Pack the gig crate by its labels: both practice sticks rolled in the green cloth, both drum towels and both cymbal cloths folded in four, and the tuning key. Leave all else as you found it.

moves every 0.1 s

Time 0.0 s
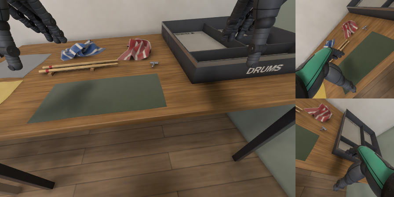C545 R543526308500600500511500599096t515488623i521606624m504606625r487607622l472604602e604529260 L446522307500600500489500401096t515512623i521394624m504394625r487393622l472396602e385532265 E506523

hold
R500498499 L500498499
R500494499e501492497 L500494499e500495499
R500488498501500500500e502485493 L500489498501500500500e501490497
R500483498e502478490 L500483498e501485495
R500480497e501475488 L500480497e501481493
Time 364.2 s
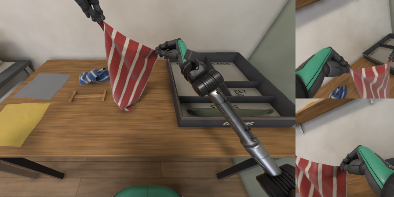C548 R510554358423533555535449579000t514544625i520553626m503549626r487547622l472549610e586593255 L460528362535588532475541413000t514460626i523451625m504450627r487454622l472451609e387542274 E500543

R504484502499504485500 L499504500499492501500
R504484503498503485500e514478523 L500503500499492501500
R503485503497503486500e512476523 L499503500499493501500
R503485503497503485500e510475524 L499503499499493501500
R502484502496502485500e505476525 L499503499499493501500
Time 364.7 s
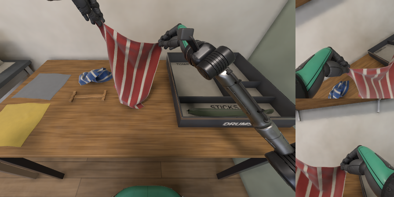C548 R512547359437553557525445579000t514544625i520553626m503549626r487547622l472549610e592583266 L459530362529589535486540409000t514460626i523451625m504450627r487454622l472451609e387542274 E500543

R501485502494502484500e502475526 L499504500499492501500
R502484503493503484500 L500504500499493501500
R501484503492503485500 L500504500498493501500
R501485503491502485500 L499505499498493500500
R500486502490502485500 L498504500498493500500
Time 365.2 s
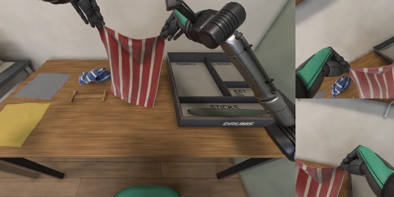C548 R514540361456575550515451586000t514545625i520554626m503549626r487547622l472549610e591570279 L459532362524590536497537407000t514460626i523450625m504450627r487454622l472451609e389541276 E500543

R500486502490502484500 L499504500498494501500
R498486502489503484500 L500503500498494501500
R499486503488503485500 L500504500498494501500
R498487503488502486500 L499504500498495500500
R499492501492501491500 L499502500499497500500
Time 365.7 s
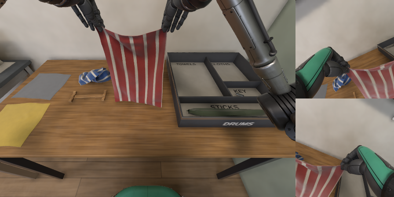C548 R514535361479591535507466594000t515546625i520554626m503549626r487547622l472549610e582555291 L458534362520592534506534406000t514460626i523450625m504450627r487454622l472451609e390541277 E500543

R499496500
Rt503524490
hold
hold
hold
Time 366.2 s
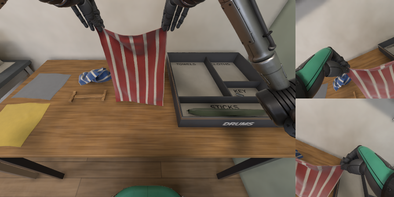C548 R514534361480592534507466594000t515546625i520555626m503549626r487547622l472549610e581553293 L458534362520592535506534406000t514460626i523450625m504450627r487454622l472451609e390541278 E500543

hold
hold
hold
hold
hold
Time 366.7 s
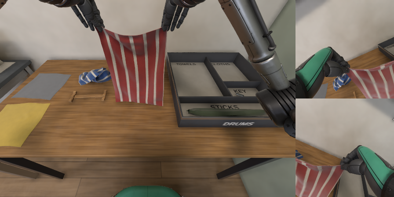C548 R514534361480592534507466594000t515546625i520555626m503549626r487547622l472549610e581553293 L458534362520592535506534406000t514460626i523450625m504450627r487454622l472451609e390541278 E500543

hold
hold
hold
hold
hold
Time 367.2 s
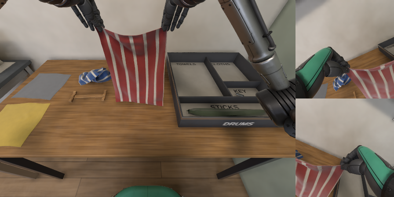C548 R514534361480592534507466594000t515546625i520555626m503549626r487547622l472549610e581553293 L458534362520592535506534406000t514460626i523450625m504450627r487454622l472451609e390541278 E500543

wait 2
R501499501 L500499501
R502497507 L500498507
R502495513 L500496513
R503495517 L500495517
R503496517 L500496517
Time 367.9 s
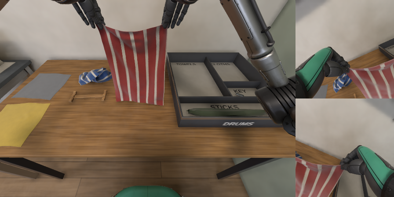C548 R515533366480592534507467594000t515546625i520555626m503549626r487547622l472549610e580552293 L458533366520592534506534406000t514460626i523450625m504450627r487454622l472451609e393541280 E500543

R503497516 L500497515
R502498514 L500498514500499500500
R501498513 L500499513
R501499513 L500500513
R501501514 L500502513
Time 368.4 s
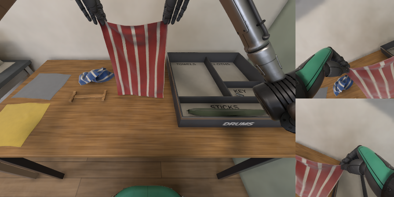C548 R516532373480592534507467594000t515546625i520555626m503549626r487547622l472549610e578550295 L458532374519592534507533406000t514460626i523450625m504450627r487454622l472451609e397540284 E500543

R500503514 L500504513
R500506512 L500507512
R500508511 L501509511
R500510509 L500509509
R500508506 L500507506
